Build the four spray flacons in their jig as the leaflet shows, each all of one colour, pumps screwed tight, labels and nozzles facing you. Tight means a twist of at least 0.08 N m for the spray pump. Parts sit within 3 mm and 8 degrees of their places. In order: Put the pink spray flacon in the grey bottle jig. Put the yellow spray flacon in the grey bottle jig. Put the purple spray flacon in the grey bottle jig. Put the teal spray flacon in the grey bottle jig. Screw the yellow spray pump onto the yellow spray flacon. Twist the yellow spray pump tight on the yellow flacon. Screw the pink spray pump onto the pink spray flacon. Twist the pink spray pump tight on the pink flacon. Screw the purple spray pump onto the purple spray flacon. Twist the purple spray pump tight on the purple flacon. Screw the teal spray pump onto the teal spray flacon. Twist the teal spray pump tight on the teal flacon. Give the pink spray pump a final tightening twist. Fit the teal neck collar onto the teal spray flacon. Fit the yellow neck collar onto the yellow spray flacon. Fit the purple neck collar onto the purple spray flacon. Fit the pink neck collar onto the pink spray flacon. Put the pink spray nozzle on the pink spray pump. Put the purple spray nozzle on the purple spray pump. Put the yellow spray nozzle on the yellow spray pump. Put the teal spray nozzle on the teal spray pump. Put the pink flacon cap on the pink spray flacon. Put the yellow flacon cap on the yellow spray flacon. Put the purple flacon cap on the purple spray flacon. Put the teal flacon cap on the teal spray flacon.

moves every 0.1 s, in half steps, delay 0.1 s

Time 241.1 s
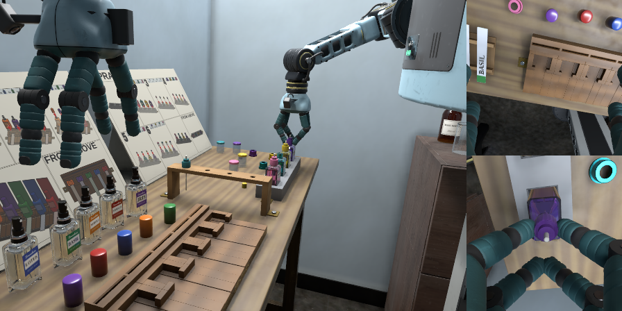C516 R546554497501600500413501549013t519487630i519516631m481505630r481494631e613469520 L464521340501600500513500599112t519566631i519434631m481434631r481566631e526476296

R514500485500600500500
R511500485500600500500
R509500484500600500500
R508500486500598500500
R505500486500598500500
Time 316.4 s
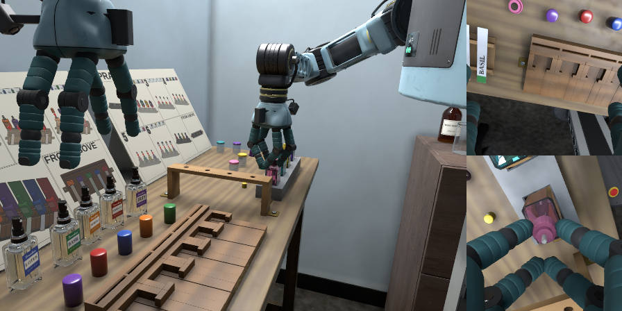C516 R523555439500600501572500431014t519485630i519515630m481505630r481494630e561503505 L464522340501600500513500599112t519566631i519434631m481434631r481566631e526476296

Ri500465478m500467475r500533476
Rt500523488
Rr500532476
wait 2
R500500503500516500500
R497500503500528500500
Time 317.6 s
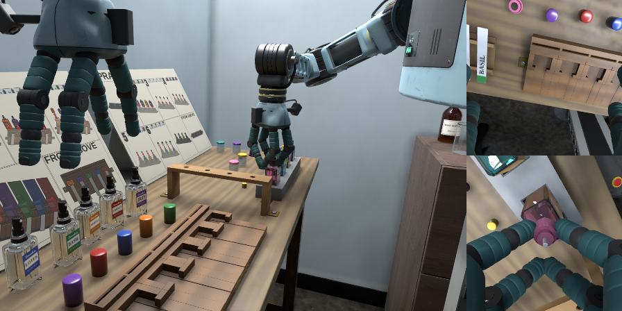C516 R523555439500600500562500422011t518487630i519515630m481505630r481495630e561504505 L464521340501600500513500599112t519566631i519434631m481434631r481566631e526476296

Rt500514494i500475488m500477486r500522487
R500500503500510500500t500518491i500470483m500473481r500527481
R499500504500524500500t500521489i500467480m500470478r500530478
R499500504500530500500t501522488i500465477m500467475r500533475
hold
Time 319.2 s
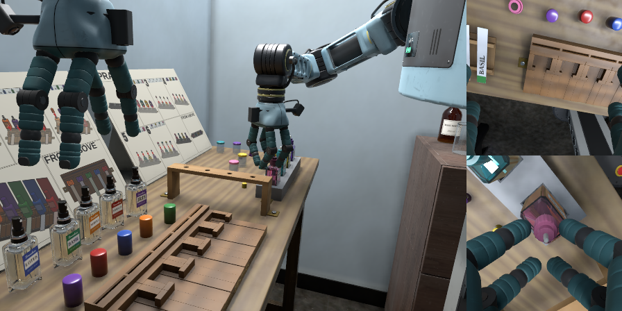C516 R522555440500600501551500414024t519480630i519521631m481513631r481487630e562504505 L464522340501600500513500599112t519566631i519434631m481434631r481566631e526476296

Rt500500501i500500501r500494500
Ri500498500m500503500
Rt500501500
Ri500499500
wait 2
Rt500504500i500495500m500496500r500504500
hold
Rt500504500i500495500m500496500
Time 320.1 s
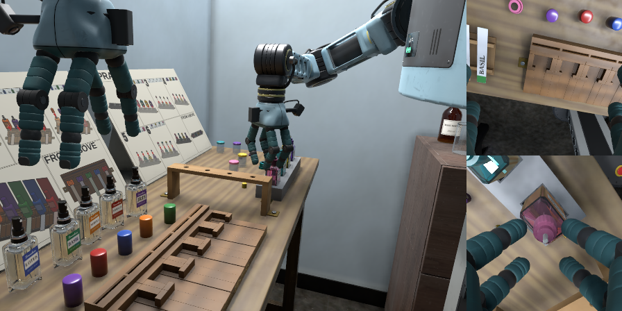C516 R522555440500600501551500414024t519480631i519520631m481520631r481480631e562504505 L464522340501600500513500599112t519566631i519434631m481434631r481566631e526476296

Rt500504500i500495500m500496500r500504500
Rt500504500i500495500m500496500
Rt500504500i500495500m500496500r500504500
Rt500499500i500500499m500496500r500504500
R501500501i500500499m500496500
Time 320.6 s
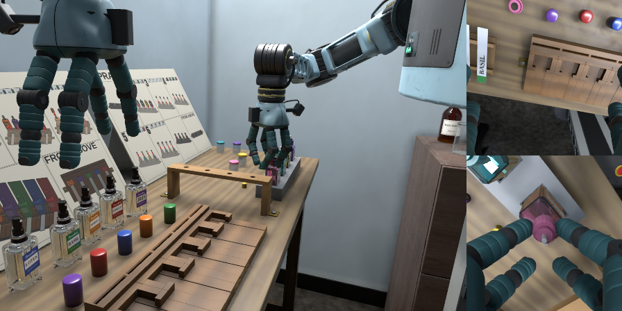C516 R522555440500600501551500414015t519484631i519516632m481514631r481485631e562504505 L464522340501600500513500599112t519566631i519434631m481434631r481566631e526476296

Rm500496501r500504501
Rm500496501r500504501
Rm500496500r500504500
Rm500494500r500505500
Rr500505500
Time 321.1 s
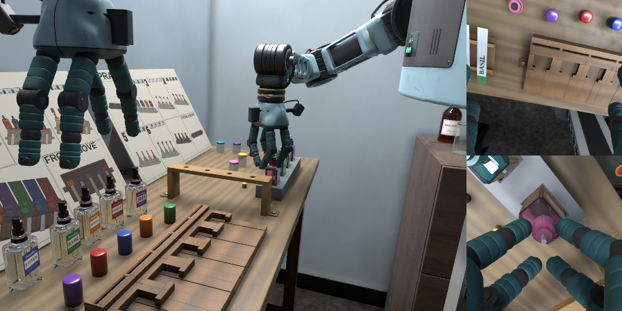C516 R522555440500600500551500414018t519483631i519517631m481509631r481491631e562504505 L464522340501600500513500599112t519566631i519434631m481434631r481566631e526476296

Rt500505498i500492497m500492496r500508496
Rt500516493i500476489m500477486r500523486
Rt500525487i500463477m500465473r500534473
Rt500527485i500461473m500463469r500536469
Rr500536470
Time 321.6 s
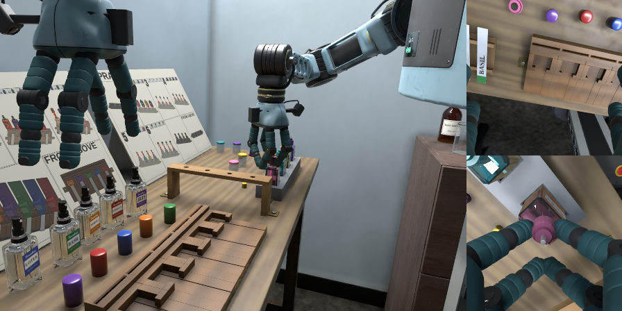C516 R522555440500600500551500414012t519486629i519514630m481505630r481495630e562504505 L464522340501600500513500599112t519566631i519434631m481434631r481566631e526476296

hold
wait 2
R500498503501516501500
R500498506501528501500
R502498504501528501500
hold
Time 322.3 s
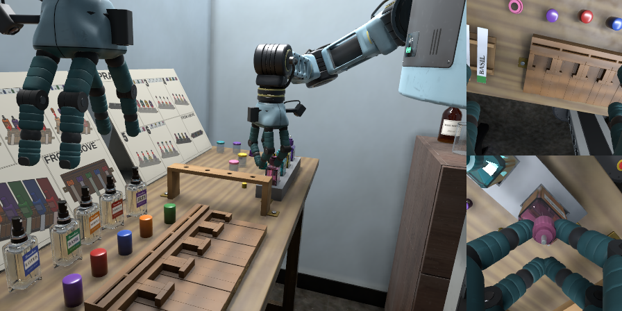C516 R522555440500600501543501409011t519486629i519514630m481505630r481495629e562504505 L464522340501600500513500599112t519566631i519434631m481434631r481566631e526476296

R501498501
hold
hold
R500498503499516501500e497494503
R499500504499528501500
R500500506500528500500
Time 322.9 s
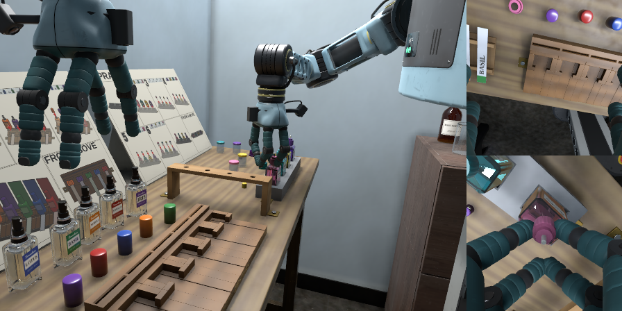C516 R522555440500600501537501407011t519486629i519514630m481505630r481495629e562504505 L464522340501600500513500599112t519566631i519434631m481434631r481566631e526476296

hold
R500500503
hold
hold
R500500503500516500500
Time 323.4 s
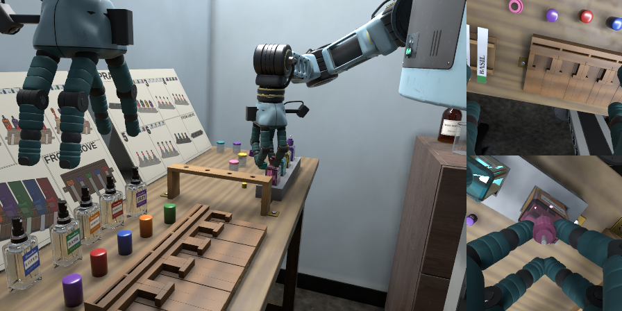C516 R522555441500600501525501403011t518486629i519514630m481505630r481495629e562504506 L464521340501600500513500599112t519566631i519434631m481434631r481566631e526476296

R500500506500530500500
R500500506500528500500
hold
R500500503
hold
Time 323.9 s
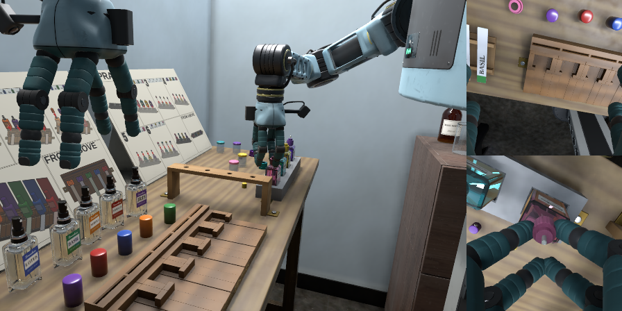C516 R522555442501600500513500401011t518486629i519514630m481505630r481495629e563505506 L464522340501600500513500599112t519566631i519434631m481434631r481566631e526476296

hold
Rt500513494i500478489m500479487r500520488
Rt501500500i500500501m500501500r500501500
Rt500498500i500502500m500502500r500498500
Rt500496500i500504500m500504500r500496500
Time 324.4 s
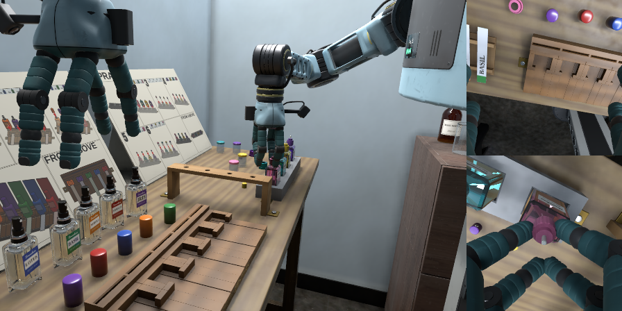C516 R522555442501600500512500401014t518485630i519516631m481506631r481494630e563505506 L464522340501600500513500599112t519566631i519434631m481434631r481566631e526476296

Rt500492501i500507500m500512500r500487500
Rt501491501i500508500m500513500r500487500
Rt501496501i500508500m500512500r500489501
Rt500500501
Ri500501500r500497500
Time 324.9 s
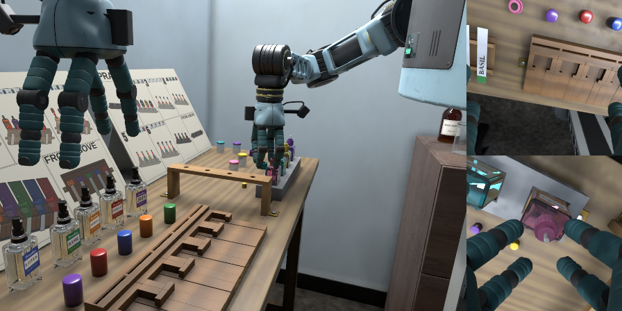C516 R521555442501600501512501401031t519476631i519524631m481520631r481481631e563505506 L464522340501600500513500599112t519566631i519434631m481434631r481566631e526476296

Rt500501500i500497500r500498500
hold
hold
R503488500t500498500i500501500m500502500r500497500
R503476500
R503456503500502500500
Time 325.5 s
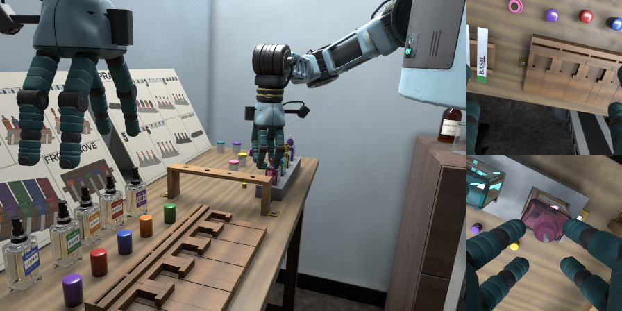C516 R522555442501600501512501401029t518478631i519523630m481522631r481478631e563505506 L464522340501600500513500599112t519566631i519434631m481434631r481566631e526476296

R502446513500504500500
R500452541500514500500
R500470574500524500500
R500488600500534500500
R502498613500538500500
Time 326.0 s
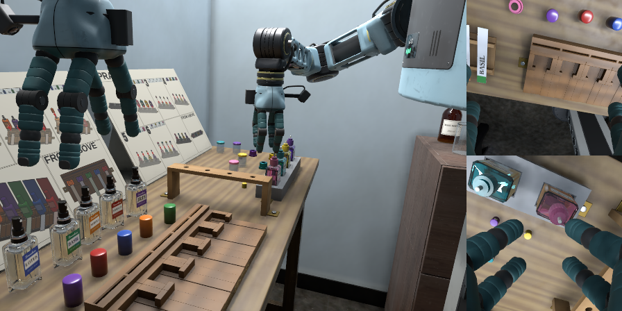C516 R521546447500600500505500400032t518476631i519524631m481524631r481476631e565500509 L464522340501600500513500599112t519566631i519434631m481434631r481566631e526476296

R503502617500540500500
R503504620501540501500
R502504622501540501500
R501502623503540500500
R501500623501540499500
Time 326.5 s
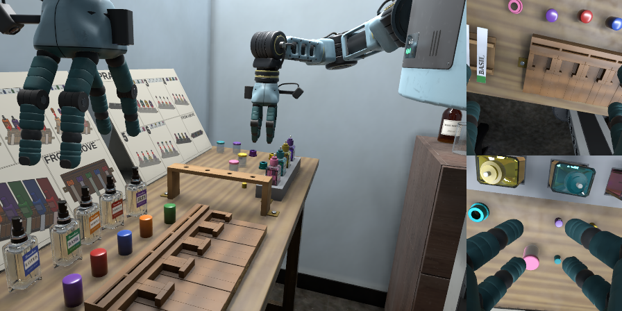C516 R522547471500600500478500403032t518476631i519524631m481524631r481476631e582491519 L464521340501600500513500599112t519566631i519434631m481434631r481566631e526476296

R502504619500538500500
R504524593501530501500
R504548561501520501500
R501566531
R501574514
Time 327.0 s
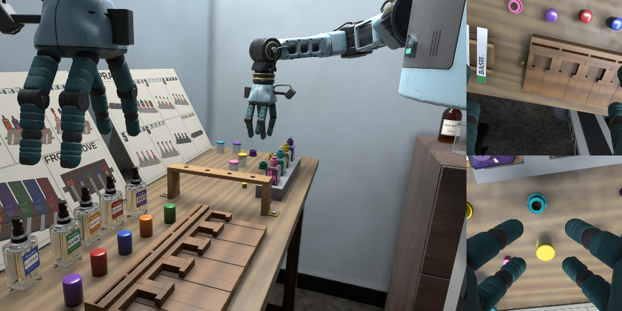C516 R522550492500600500455500411032t518476631i519524631m481524631r481476631e592484522 L464521340501600500513500599112t519566631i519434631m481434631r481566631e526476296

R502566504
R503552500
R503532497
hold
hold
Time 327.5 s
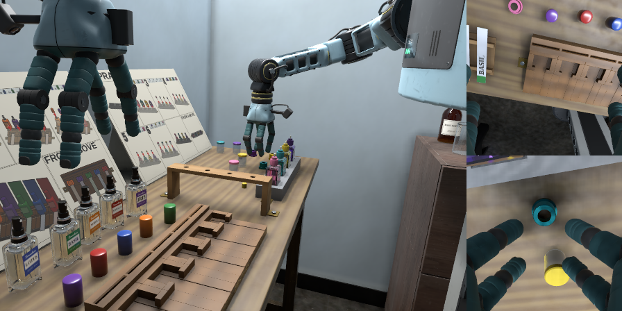C516 R522563494500600500453500411032t518476631i519524631m481524631r481476631e591488521 L464521340501600500513500599112t519566631i519434631m481434631r481566631e526476296

hold
hold
R501504499
R500508500
R500516500
R500522500
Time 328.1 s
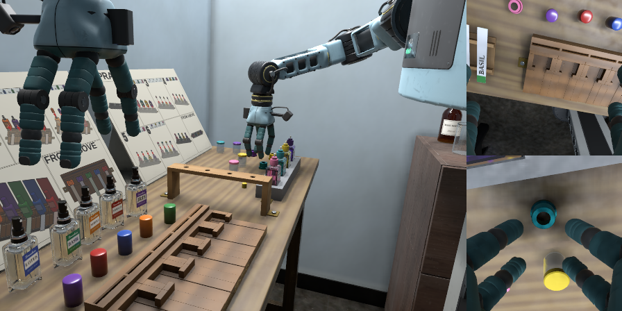C516 R522564494500600500454500411032t518476631i519524631m481524631r481476631e591488521 L464521340501600500513500599112t519566631i519434631m481434631r481566631e526476296

R500526500
R500528500
R501524501
R503518500
R503512500
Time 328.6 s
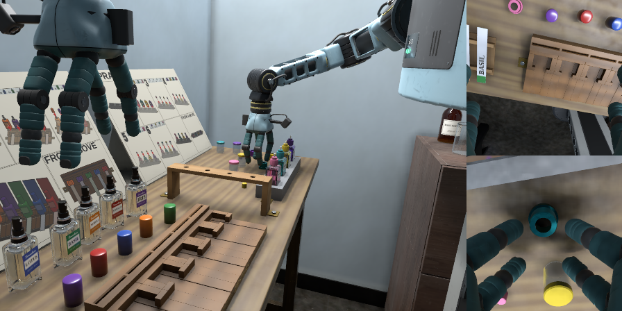C516 R521569494500600500454500411032t518476631i519524631m481524631r481476631e590490520 L464521340501600500513500599112t519566631i519434631m481434631r481566631e526476296

hold
hold
hold
hold
Rt500505500i500496500m500496500r500504500
hold
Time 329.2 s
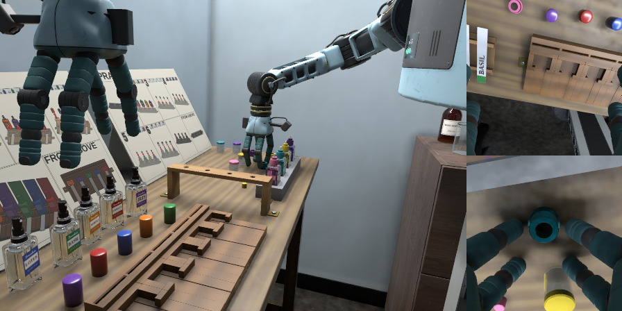C516 R522571494500600500454500411032t518476631i519524631m481524631r481476631e590491520 L464521340501600500513500599112t519566631i519434631m481434631r481566631e526476296

Rm500496500r500504500
Rt500505500i500496500m500496500r500504500
Rm500496500r500504500
Rt500505500i500496500m500496500r500504500
Rt500499500i500501500m500496500r500504500
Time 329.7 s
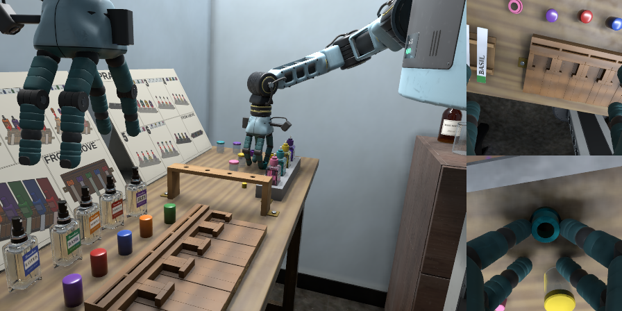C516 R522571494500600500454500411020t518483631i519520631m481518631r481482631e590491520 L464521340501600500513500599112t519566631i519434631m481434631r481566631e526476296

Rt500499500m500496500r500504500
Ri500501500m500496500r500504500
Rm500496500r500504500
Rm500496500r500504500
Rm500496500r500504500
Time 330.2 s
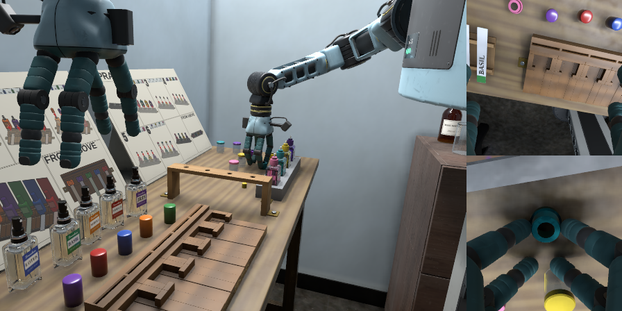C516 R522571494500600500454500411022t518482631i519521631m481512631r481487631e590491520 L464521340501600500513500599112t519566631i519434631m481434631r481566631e526476296

Rm500496500r500504500
Rm500496500r500504500
Rm500496500r500504500
Rt500502500i500499500m500499500r500501500
Rt500506498i500491498m500494497r500506497
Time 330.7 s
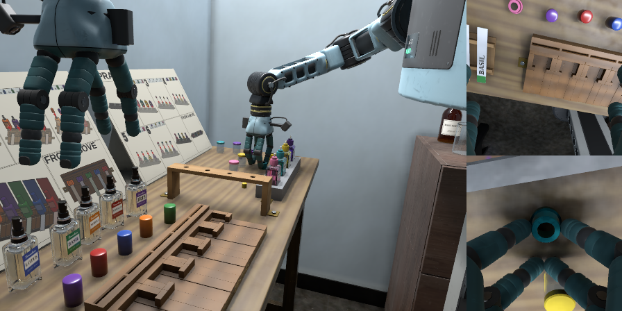C516 R522571494500600500454500411022t518482631i519521631m481507631r481492631e590491520 L464521340501600500513500599112t519566631i519434631m481434631r481566631e526476296

Rt500505500i500496500m500497500r500504500
Rt500502499i500497499m500497499r500503499
Rt500506498i500491497m500491496r500509496
Rt500510496i500483494m500484492r500515492
Rt500511495i500482493m500483491r500516491
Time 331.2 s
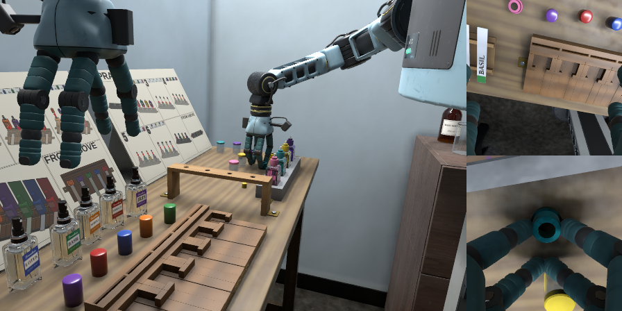C516 R522571494500600500454500411018t518485631i519519631m481506631r481494631e590491520 L464521340501600500513500599112t519566631i519434631m481434631r481566631e526476296

Rt500511495i500482493m500483491r500516491
R501496499
R501490499t500511496
R501474499
R500450500
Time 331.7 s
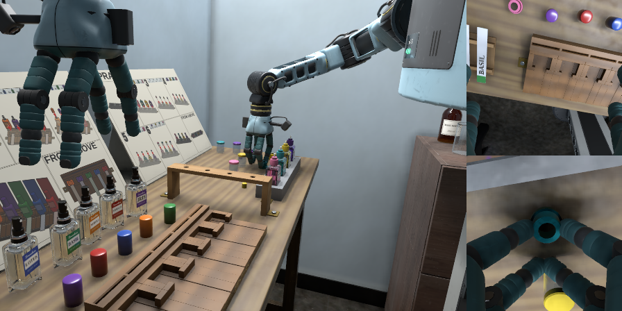C516 R522570494500600500454500411017t518486630i519519631m481505630r481495630e590491520 L464521340501600500513500599112t519566631i519434631m481434631r481566631e526476296

R501426501
R501408501
R503402500
R502400491
R502416469500496497500
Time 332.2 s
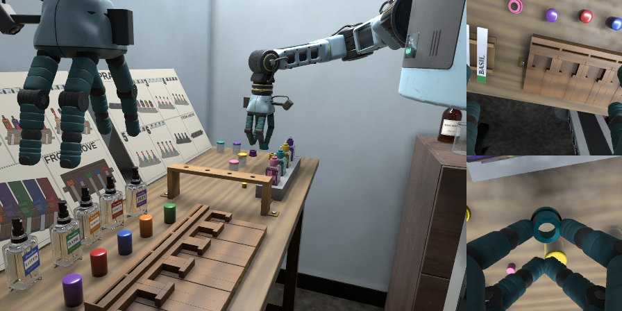C516 R521554494500600501454500411017t518486630i519519631m481505630r481495630e592486521 L464521340501600500513500599112t519566631i519434631m481434631r481566631e526476296

R502444439500490497500
R502472415499486499500e461520492
R502488401500484500500
R503494397500484500500
R507494395500484500500
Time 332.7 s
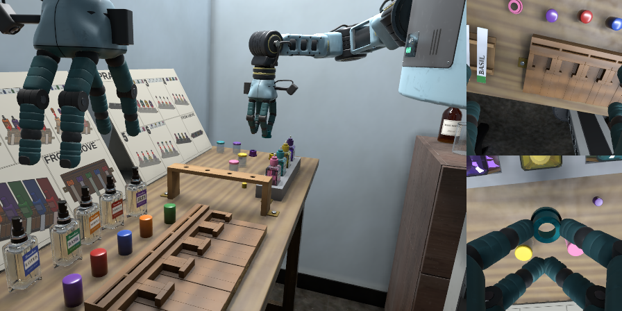C516 R521545481500600501460501408017t518486630i519519631m481505630r481495630e588486521 L464521340501600500513500599112t519566631i519434631m481434631r481566631e526476296

R508496403500484500500
R507496419500486500500
R506498443
R504498469
hold
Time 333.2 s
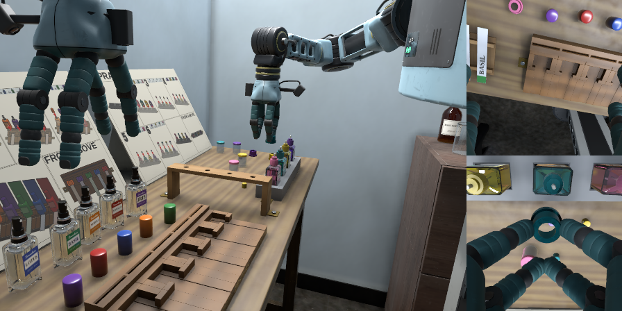C516 R522545464500600501469501405016t518486630i519519631m481505630r481495630e577494517 L464522340501600500513500599112t519566631i519434631m481434631r481566631e526476296

hold
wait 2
R507500495
R514500494
R525502491
R532502489
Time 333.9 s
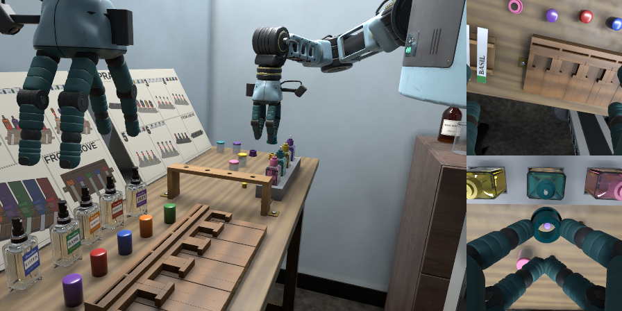C516 R523545462500600501469501405016t518486630i519519631m481505630r481495630e577494516 L464522340501600500513500599112t519566631i519434631m481434631r481566631e526476296

R529508489
R521512492
R513518495
R506520500t500510496i500481492
R503518500
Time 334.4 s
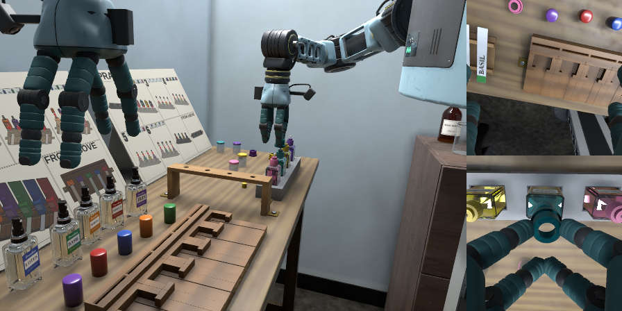C516 R527546461500600501469501405016t518486630i519519631m481505630r481495630e579494517 L464521340501600500513500599112t519566631i519434631m481434631r481566631e526476296

R503514500
R503508500
hold
hold
hold
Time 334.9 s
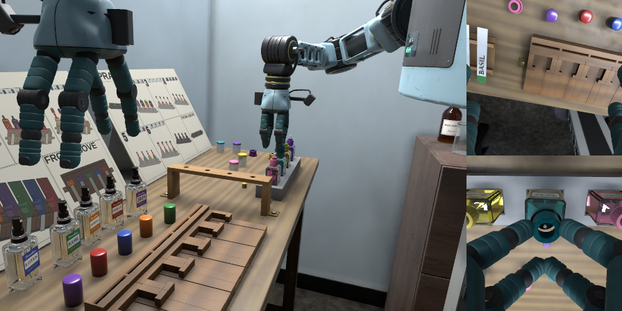C516 R528549461501600501469501405016t518486630i519518631m481505630r481495630e579495517 L464521340501600500513500599112t519566631i519434631m481434631r481566631e526476296

R503502500
R503506500
R503508500
R503508500
R503506500
hold
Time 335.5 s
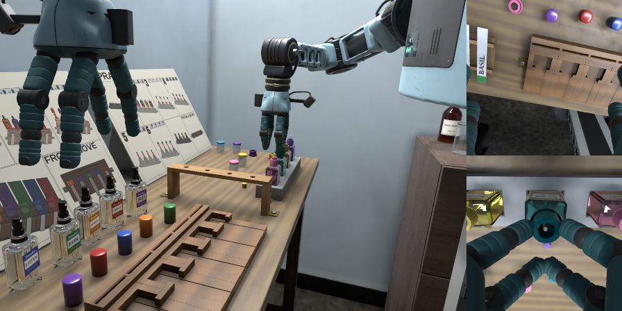C516 R528551461501600501469501405016t518485630i519518631m481505630r481495630e580495517 L464521340501600500513500599112t519566631i519434631m481434631r481566631e526476296

hold
hold
R501502501
R501506501
R503510500
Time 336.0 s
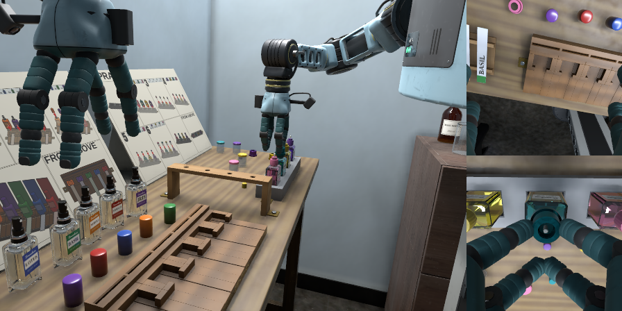C516 R528551461501600501469501405016t518485630i519518631m481505630r481495630e580496517 L464521340501600500513500599112t519566631i519434631m481434631r481566631e526476296

R503510500
R504510498
R503510500
R503508500
hold
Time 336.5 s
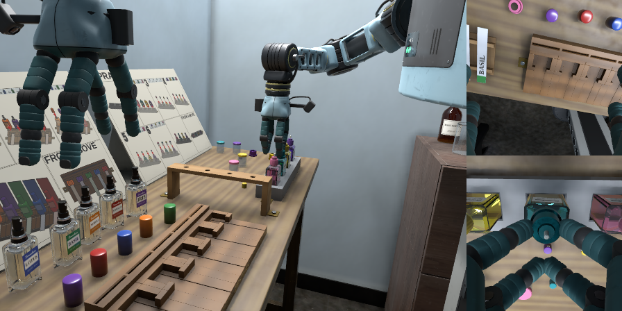C516 R528553461501600501469501405016t518485630i519518630m481505630r481495630e580496517 L464521340501600500513500599112t519566631i519434631m481434631r481566631e526476296

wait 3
R503506500
R503508500
hold
R503508500
hold
hold
R503508500t500516494i500475488m500476485r500524486
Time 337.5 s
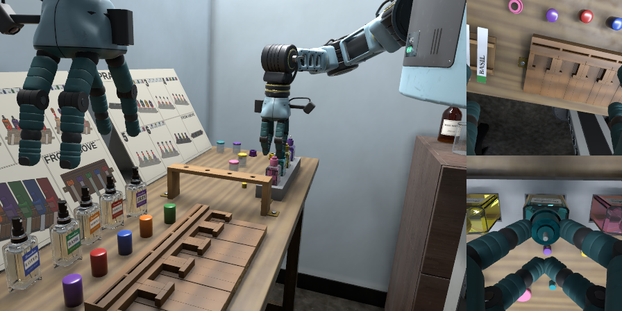C516 R528554461501600501469501405016t518485630i519517630m481505630r481495630e580496517 L464522340501600500513500599112t519566631i519434631m481434631r481566631e526476296

R503510500t500519492i500471485m500472482r500528482
R503512500i500470484m500472481r500528481
R503514500t500520492
Rt500519492
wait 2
R501512501
R501514501
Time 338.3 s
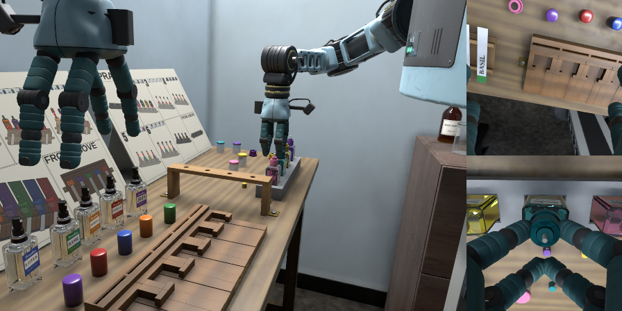C516 R528555460501600501469501405015t518485630i519517629m481505630r481495630e580497516 L464522340501600500513500599112t519566631i519434631m481434631r481566631e526476296

R501516501
hold
R501516501
Rt500521490i500472486
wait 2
R501508501t500518492i500475488m500475483r500525484
R501504501t500516493i500477490m500477485r500523486
